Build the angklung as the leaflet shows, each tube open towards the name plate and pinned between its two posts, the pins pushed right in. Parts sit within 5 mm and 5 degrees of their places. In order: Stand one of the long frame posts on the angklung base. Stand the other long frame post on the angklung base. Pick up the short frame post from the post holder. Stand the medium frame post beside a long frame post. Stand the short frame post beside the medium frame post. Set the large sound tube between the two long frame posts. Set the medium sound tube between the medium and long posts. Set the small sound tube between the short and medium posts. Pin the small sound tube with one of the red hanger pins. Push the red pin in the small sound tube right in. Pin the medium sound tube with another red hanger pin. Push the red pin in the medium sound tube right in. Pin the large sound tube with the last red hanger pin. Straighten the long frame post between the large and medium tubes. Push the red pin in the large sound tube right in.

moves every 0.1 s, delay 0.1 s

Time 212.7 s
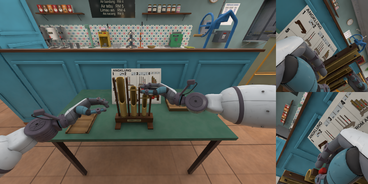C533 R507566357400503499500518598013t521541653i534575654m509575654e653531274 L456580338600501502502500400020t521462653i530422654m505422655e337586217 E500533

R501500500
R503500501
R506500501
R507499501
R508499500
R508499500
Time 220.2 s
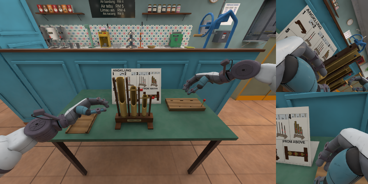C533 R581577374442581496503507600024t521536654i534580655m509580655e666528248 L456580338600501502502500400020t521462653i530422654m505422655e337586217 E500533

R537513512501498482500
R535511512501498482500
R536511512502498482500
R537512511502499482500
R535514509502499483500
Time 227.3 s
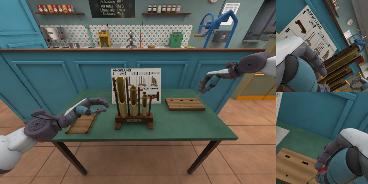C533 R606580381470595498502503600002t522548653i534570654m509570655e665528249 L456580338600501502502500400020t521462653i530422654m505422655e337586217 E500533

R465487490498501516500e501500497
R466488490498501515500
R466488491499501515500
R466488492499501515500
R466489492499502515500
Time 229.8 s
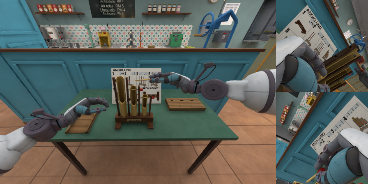C533 R518551358400505500501517599002t522548653i534570654m509570655e658519263 L456579338600501502502500400020t521462653i530422654m505422655e337586218 E500533

R492502497500500503500e497503506
R495501498e498505504
R498500499500500501500e499504502
Re499501501
R500501499
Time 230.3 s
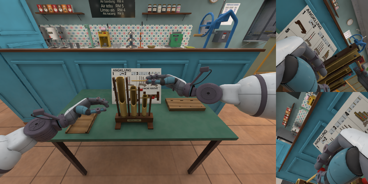C533 R514552357400501500500518598002t522548653i534570654m509570655e657521266 L456579338600501502502500400020t521462653i530422654m505422655e337586217 E500533

hold
hold
R499500500e501501500
R498499500500501500500e500501501
R496499500500501499500e497495503
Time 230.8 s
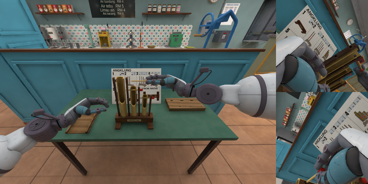C533 R514553356400500500500518598002t522548653i534570654m509570655e657521266 L456580338600501502502500400020t521462653i530422654m505422655e337586217 E500533

R495499499500501499500e497491503
R494499498500501499500e494489505
R494499498500502499500e496491504
R496501499
hold
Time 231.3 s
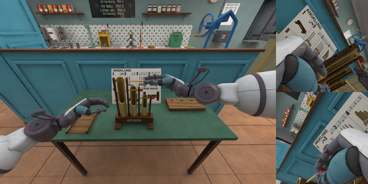C533 R512553356400502503503518598002t522548653i534570654m509570655e655517268 L456580338600501502502500400020t521462653i530422654m505422655e337586218 E500533

hold
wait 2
R499500500
R499500501
R499501501
R499501501
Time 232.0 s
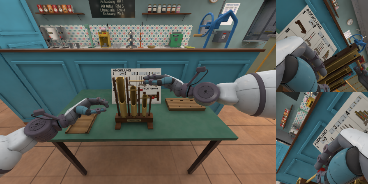C533 R511552356400502503504518598002t522548653i534570654m509570655e654517269 L456580338600501502502500400020t521462653i530422654m505422655e337586218 E500533

R498501501
R498500501
R498500500
R498500500
R498499500
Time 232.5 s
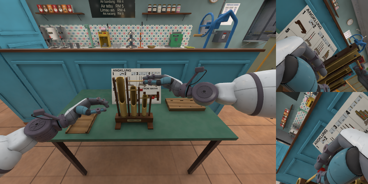C533 R510553356400502503504518598002t522548653i534570654m509570655e654516270 L456580338600501502502500400020t521462653i530422654m505422655e337586217 E500533

hold
R498500500
R497500500
R497500501
R497500501
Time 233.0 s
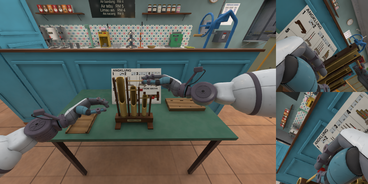C533 R509552356400502503504518598002t522548653i534570654m509570655e653516271 L456580338600501502502500400020t521462653i530422654m505422655e337586218 E500533

R496500500
R496500500
R496500500
R496500500
R496500500
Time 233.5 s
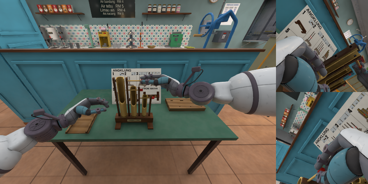C533 R507552357400502503504518598002t522548653i534570654m509570655e651514272 L456580338600501502502500400020t521462653i530422654m505422655e337586217 E500533

R497501500
R497501500
R497500500
R497500500
R497500500
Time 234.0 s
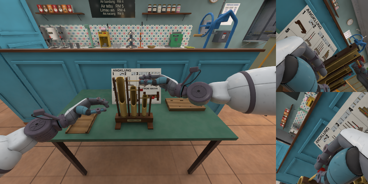C533 R505553357400502503504518598002t522548653i534570654m509570655e650513274 L456580338600501502502500400020t521462653i530422654m505422655e337586217 E500533

R496500500
R496500500
R496500500
R496500500
R495500500
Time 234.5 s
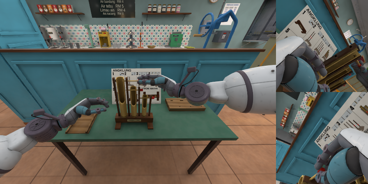C533 R503553357400502503504518598002t522548653i534570654m509570655e648512276 L456580338600501502502500400020t521462653i530422654m505422655e337586217 E500533

R495501500
R495501500
R495500500
R495500500
R496500500
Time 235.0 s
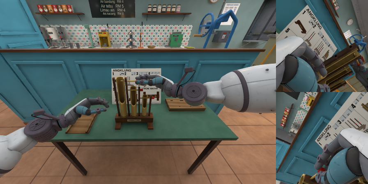C533 R500553357400502503504518598002t522548653i534570654m509570655e646511278 L456580338600501502502500400020t521462653i530422654m505422655e337586217 E500533

hold
R499500499
hold
hold
hold
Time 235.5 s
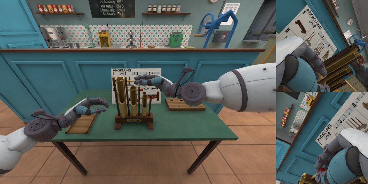C533 R499553356400502503504518598002t522548653i534570654m509570655e645510279 L456580338600501502502500400020t521462653i530422654m505422655e337586217 E500533

R499500500
R498500500500499499500
R497500500
R496499500
R496499500
R496500500
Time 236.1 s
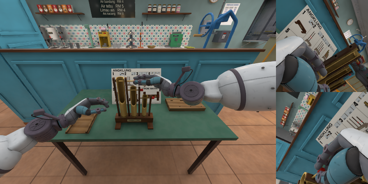C533 R498553356400503502503518598002t522548653i534570654m509570655e644509280 L456580338600501502502500400020t521462653i530422654m505422655e337586217 E500533

R497500500
R497500500
R497499499
hold
R498500500
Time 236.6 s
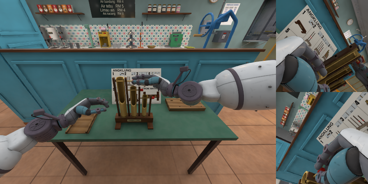C533 R496553356400503502503518598002t522548653i534570654m509570655e643508281 L456580338600501502502500400020t521462653i530422654m505422655e337586217 E500533

R497500500
R497500500
R497500500
R497500501
R498500500
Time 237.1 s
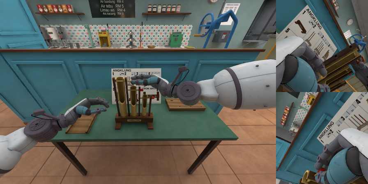C533 R495553356400503502503518598002t522548653i534570654m509570655e642508282 L456580338600501502502500400020t521462653i530422654m505422655e337586218 E500533

R498500500
R498500500
R498500500
R498501500
hold
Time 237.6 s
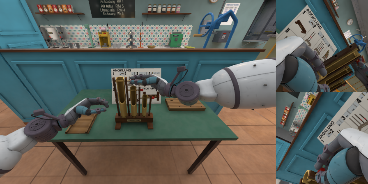C533 R493553356400503502503518598002t522548653i534570654m509570655e641507283 L456580338600501502502500400020t521462653i530422654m505422655e337586217 E500533

R498500500
R498500500
R497500500
R497500500
R498499500
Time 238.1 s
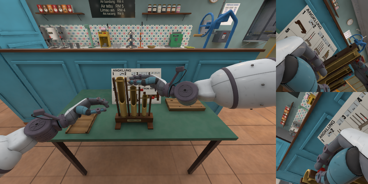C533 R492553356400503502503518598002t522548653i534570654m509570655e640507284 L456580338600501502502500400020t521462653i530422654m505422655e337586218 E500533

R499499500
R499500499
R498501500
R498501500
R498500500
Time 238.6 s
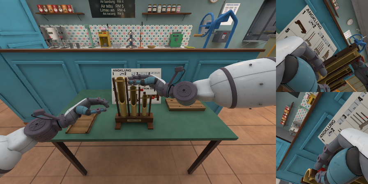C533 R491553356400503502503518598002t522548653i534570654m509570655e639506285 L456580338600501502502500400020t521462653i530422654m505422655e337586218 E500533

hold
hold
hold
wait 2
R499500500
R498500500
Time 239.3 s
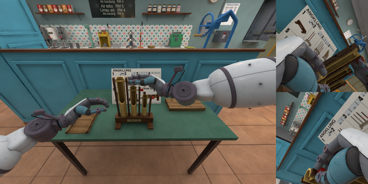C533 R491553356400503502503518598002t522548653i534570654m509570655e639506285 L456580338600501502502500400020t521462653i530422654m505422655e337586217 E500533

R498500500
R498500500
hold
R499500500
R499500501
hold
